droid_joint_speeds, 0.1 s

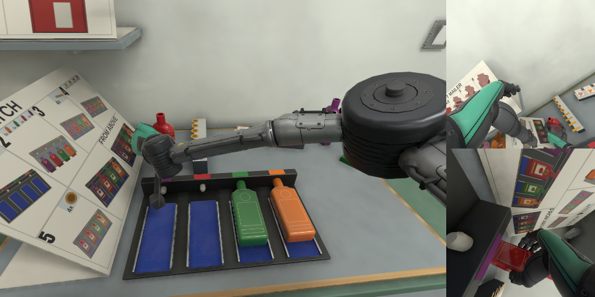R joints 106 6 -114 83 21 -49 28, 645 110 84, 84 -29 -47, 33 94 0, 55, tips 15 12 124, 21 82 125, 4 82 125, -12 81 121, -27 80 109. L joints 140 25 -84 72 82 -90 47, 560 80 482, 22 0 -98, -98 0 -22, 96, tips 15 12 123, 21 -106 124, 4 -106 125, -13 -107 122, -28 -104 102. Torso joints 230. Base. Head -6 29. Camera 153 -9 426, 80 -9 -60, -10 -99 1

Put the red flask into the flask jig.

[0.00, 0.00, 0.00, 0.00, 0.00, 0.00, 0.00, 0.60, 0.000, 0.038, -0.015, 0.000, -0.021, -0.005, 0.000, -0.014, -0.006, 0.000, 0.000, 0.000, 0.000, 0.000, 0.000, 0.00, 0.00, 0.00, 0.00, 0.00, 0.00, 0.00, 0.00, 0.000, 0.000, 0.000, 0.000, 0.000, 0.000, 0.000, 0.000, 0.000, 0.000, 0.000, 0.000, 0.000, 0.000, 0.000, 0.000, 0.000, 0.000, 0.00, 0.00, 0.00]
